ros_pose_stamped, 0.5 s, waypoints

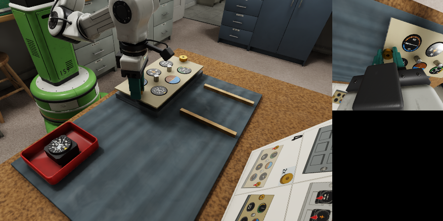R 732 -279 63, 1 1 -100, -37 93 1, 29. Camera 1037 -670 421, -35 66 -66, 87 50 4
pose: {position: {x: 0.7316, y: -0.2787, z: 0.0631}, orientation: {x: -0.189, y: 0.982, z: 0.005, w: 0.004}}
gripper: {position: 0.0290}

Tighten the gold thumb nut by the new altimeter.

pose: {position: {x: 0.7319, y: -0.2789, z: 0.0633}, orientation: {x: -0.189, y: 0.982, z: 0.005, w: 0.004}}
gripper: {position: 0.0440}
